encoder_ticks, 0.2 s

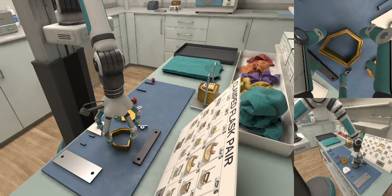R joints 41 52 96 0 32 -127, 475 -364 68, 0 0 -100, 8 100 0, 104, tips 0 -61 147, 57 -19 146, 35 49 147, -35 48 147, -57 -18 147. Torso joints 730. Base. Camera 739 -759 496, -31 78 -54, 94 35 -4
2518,2636,3138,2048,2417,608,104,0,-61,147,57,-19,146,35,49,147,-35,48,147,-57,-18,147,730,0,0,2048

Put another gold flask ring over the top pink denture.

2518,2671,3121,2048,2399,608,105,0,-61,147,58,-19,146,36,49,147,-36,49,146,-58,-19,147,730,0,0,2048
